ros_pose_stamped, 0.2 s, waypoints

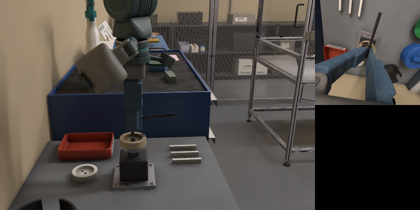R 513 -248 130, 0 0 -100, -21 98 0, 4. Camera 354 342 392, 17 -92 -34, -98 -18 0
pose: {position: {x: 0.5133, y: -0.2476, z: 0.1300}, orientation: {x: -0.106, y: 0.994, z: -0.001, w: 0.002}}
gripper: {position: 0.0038}

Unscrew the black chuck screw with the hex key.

pose: {position: {x: 0.5148, y: -0.2454, z: 0.1305}, orientation: {x: 0.129, y: 0.992, z: -0.001, w: 0.005}}
gripper: {position: 0.0000}
